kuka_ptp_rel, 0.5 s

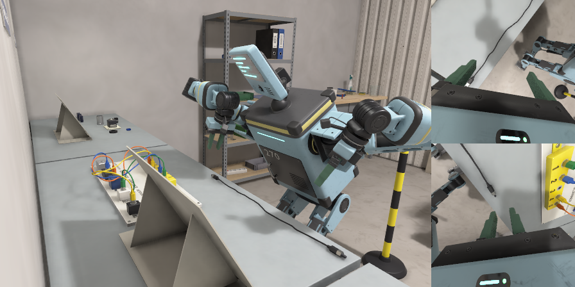R joints 152 19 -94 112 -66 105 13, 397 -95 1013, 8 -34 -94, 97 -19 15, 28. L joints 89 116 -36 127 -44 80 -44, 313 393 1035, 20 -43 -88, -90 -43 1, 110. Torso joints 329. Base. Camera 1017 929 1354, -50 -82 -27, -85 52 1

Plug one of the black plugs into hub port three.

R: PTP_REL {A1 -4.62, A2 -8.77, A3 -13.95, A4 0.89, A5 -2.76, A6 -4.57, A7 -6.70}
L: PTP_REL {A1 -0.04, A2 -0.04, A3 0.06, A4 0.03, A5 -0.02, A6 -0.01, A7 0.07}
